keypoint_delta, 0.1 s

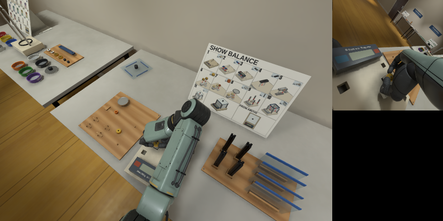R -56 608 283, -4 100 5, -100 -4 6, 5, tips 25 40 126, 24 77 130, 8 52 86, -13 48 76. Base. Camera 661, -2 79 61, 100 3 0

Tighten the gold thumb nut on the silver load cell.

R501500501495500500505500499t500516493i504480490m500500496r500500497 B500500500
